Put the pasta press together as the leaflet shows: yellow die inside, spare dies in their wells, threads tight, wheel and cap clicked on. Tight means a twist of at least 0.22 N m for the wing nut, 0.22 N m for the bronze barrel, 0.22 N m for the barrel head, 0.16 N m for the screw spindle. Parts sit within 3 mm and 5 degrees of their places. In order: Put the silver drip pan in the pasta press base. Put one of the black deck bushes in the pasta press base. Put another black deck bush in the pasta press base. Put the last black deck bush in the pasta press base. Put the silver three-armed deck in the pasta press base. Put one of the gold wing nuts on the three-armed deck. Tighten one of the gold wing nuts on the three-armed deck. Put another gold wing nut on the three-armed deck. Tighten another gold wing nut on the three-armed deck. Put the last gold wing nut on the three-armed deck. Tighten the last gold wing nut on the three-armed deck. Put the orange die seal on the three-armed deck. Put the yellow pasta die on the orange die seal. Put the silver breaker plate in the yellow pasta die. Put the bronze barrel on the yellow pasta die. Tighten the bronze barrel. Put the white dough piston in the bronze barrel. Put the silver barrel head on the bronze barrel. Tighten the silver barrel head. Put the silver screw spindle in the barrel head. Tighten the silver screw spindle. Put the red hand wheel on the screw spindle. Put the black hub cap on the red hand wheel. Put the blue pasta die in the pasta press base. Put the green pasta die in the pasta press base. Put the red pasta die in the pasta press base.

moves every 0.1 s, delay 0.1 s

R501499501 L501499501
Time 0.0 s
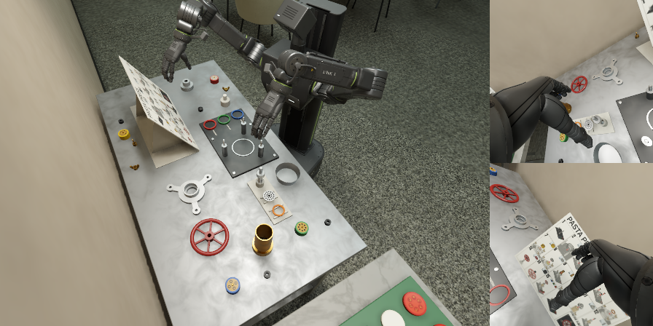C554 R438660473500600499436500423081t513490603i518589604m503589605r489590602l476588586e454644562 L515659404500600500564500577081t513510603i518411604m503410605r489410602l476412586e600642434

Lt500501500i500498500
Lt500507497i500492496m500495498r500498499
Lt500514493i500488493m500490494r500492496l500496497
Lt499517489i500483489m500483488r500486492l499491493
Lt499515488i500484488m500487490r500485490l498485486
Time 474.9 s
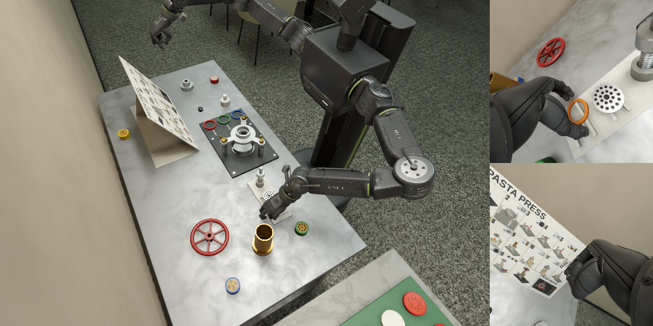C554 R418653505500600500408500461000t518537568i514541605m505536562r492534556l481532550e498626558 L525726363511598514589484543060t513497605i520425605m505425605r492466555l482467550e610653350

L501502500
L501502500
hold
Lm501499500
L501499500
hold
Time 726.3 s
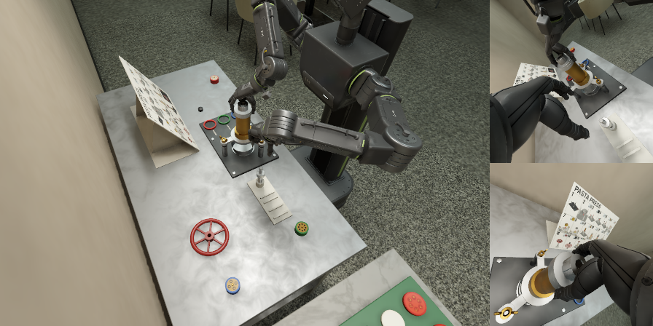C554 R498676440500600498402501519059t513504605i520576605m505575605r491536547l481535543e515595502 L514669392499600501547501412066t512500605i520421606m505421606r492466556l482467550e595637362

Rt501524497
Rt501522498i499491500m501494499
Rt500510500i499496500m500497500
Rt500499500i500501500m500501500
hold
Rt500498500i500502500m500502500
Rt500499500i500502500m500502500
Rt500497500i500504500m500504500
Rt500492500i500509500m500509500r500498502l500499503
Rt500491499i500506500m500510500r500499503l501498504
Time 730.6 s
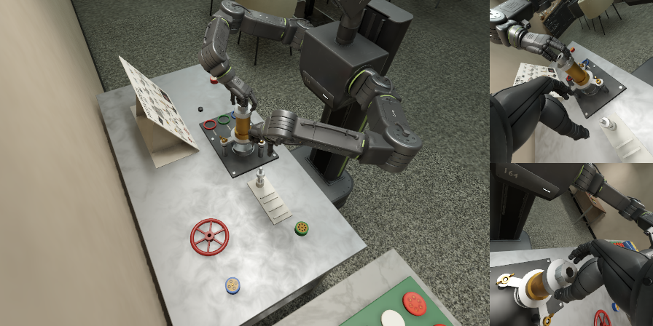C554 R498668439501600500593499463060t513503604i520576606m505575605r491534555l482533550e486629518 L514669392499600501547501412066t512500605i520421606m505421606r492466556l482467550e595637362

Rt500514500i500489500m500488500
Rt500513500i500489500m500488500
Rt500512500i500489500m500488500
Rt500510500i500488500
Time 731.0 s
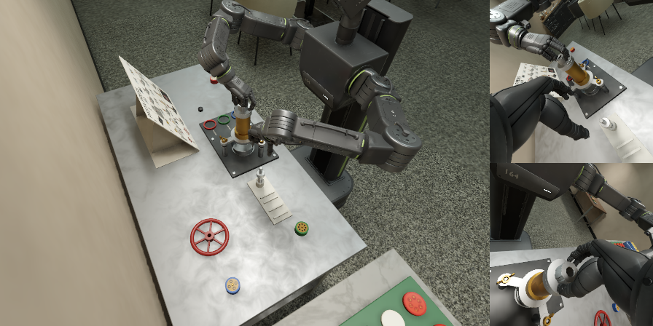C554 R498669439501600500593499464039t513514604i520566606m505565605r491534555l482533550e486629518 L514669392499600501547501412066t512500605i520421606m505421606r492466556l482467550e595637362

Rt500497500i500494500m501500500
Rt500501499i500498499m500498499
Rt501513497i499494498m500493497r500500499l501500498
Rt502525494i499490497m499488496r500500498
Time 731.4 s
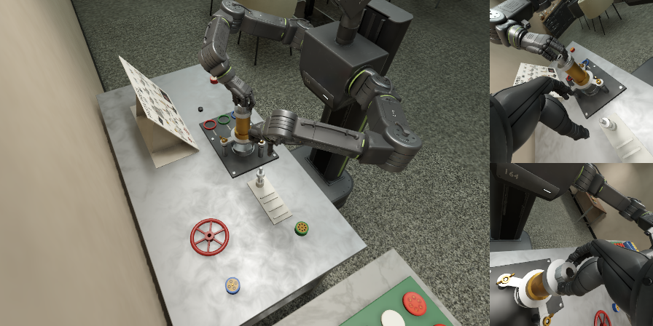C554 R498668439501600501593499464034t513514604i520560606m505561605r491534555l482533550e486629518 L514669392499600501547501412066t512500605i520421606m505421606r492466556l482467550e595637362

Rt502528492i499487497m500487496
Rr500500498l501500498
Ri498486496m500485495r500500498
Rt502527492r500500498l500500498
Rr500500498l500500498
hold
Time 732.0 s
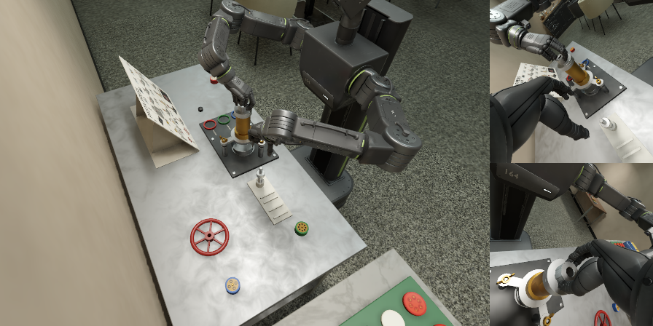C554 R498669439501600501593499464030t513517605i520559605m506560605r491534551l483533546e486629518 L514669392499600501547501412066t512500605i520421606m505421606r492466556l482467550e595637362

Rt502527491m499486495r500500498l500500498
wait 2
R500499501500504500500r500501498l500501499
R500499501500508500500
R500499501500515500500
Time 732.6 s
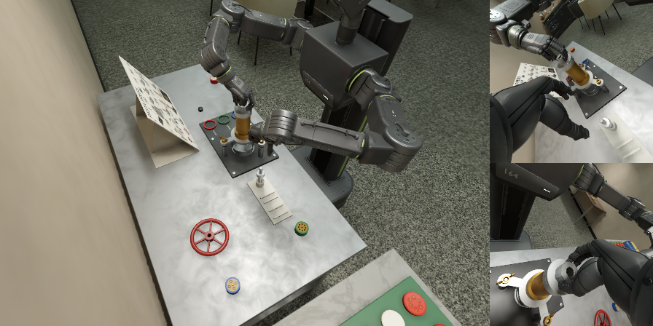C554 R498669439501600501593499462030t513517604i520559605m505560605r491535549l482533544e486629518 L514669392499600501547501412066t512500605i520421606m505421606r492466556l482467550e595637362

R500499501500520500500
R500499501500524500500
R500499502499525500500e502490520
R500499502499526500500
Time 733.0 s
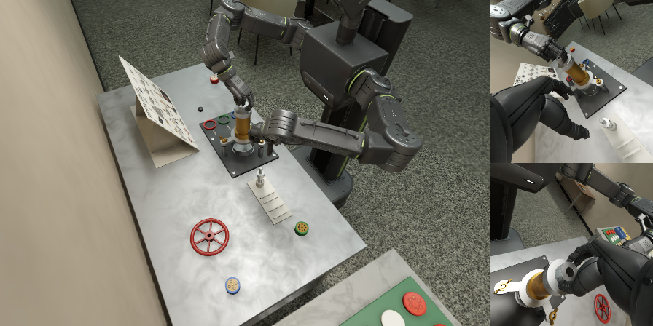C554 R498669439501600501581500441030t513517604i520559605m505560605r491535548l482534544e486627524 L514669392499600501547501412066t512500605i520421606m505421606r492466556l482467550e595637362

R500499502499526500500
R500499502500526500500
R500499502500526500500
R500499502500526500500
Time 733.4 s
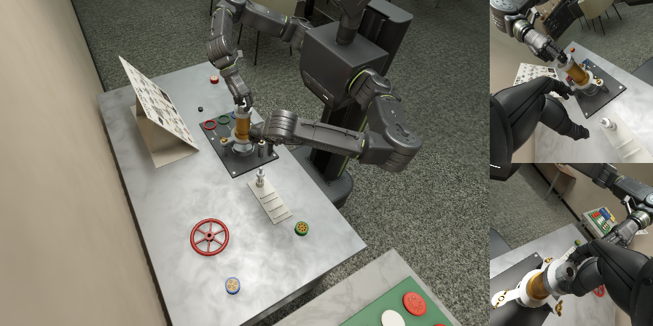C554 R498669439501600500564499423030t513517604i520560605m505560605r491535548l482534544e487624529 L514669392499600501547501412066t512500605i520421606m505421606r492466556l482467550e595637362

R500499502500526500500e509482513
R500499502500526500500e511479511
R500499502500526500500e512476509
R500498502500525500500e514475507
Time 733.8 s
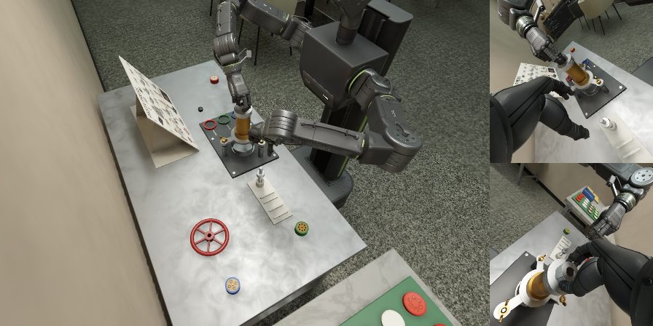C554 R498669439501600500539500408030t513517604i521560605m505560605r491535548l482534544e490619533 L514669392499600501547501412066t512500605i520421606m505421606r492466556l482467550e595637362

R500498502500525500500e516473504
R500498502500526500500
R500498502500526500500
R500498502500526500500
